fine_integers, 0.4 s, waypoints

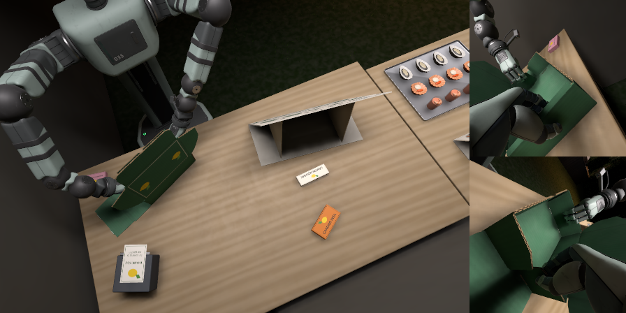R 523 -239 838, 32 -1 -95, -18 98 -8, 0, tips 12 33 104, 17 43 104, 3 44 104, -11 43 102. L 430 -28 835, 1 -3 -100, -28 96 -3, 16, tips 12 -26 104, 18 -54 105, 3 -55 105, -10 -58 102. Base. Camera 928 -10 1732, -33 15 -93, 54 84 -6
52276,-23915,83760,-2765,28033,-650,0,1237,3267,10416,1685,4331,10431,328,4350,10434,-1062,4332,10208,42983,-2821,83541,-4485,31029,-438,1551,1250,-2639,10415,1786,-5425,10514,332,-5476,10488,-1025,-5840,10167,0,0,0

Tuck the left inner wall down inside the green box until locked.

52297,-23920,83752,-2743,28033,-655,0,1206,4715,9868,1672,3376,9980,372,3855,10167,-1032,4151,10134,42938,-2733,83428,-4486,31035,-423,1535,1240,-2859,10404,1751,-5524,10502,337,-5590,10490,-1026,-5566,10167,14,4,2
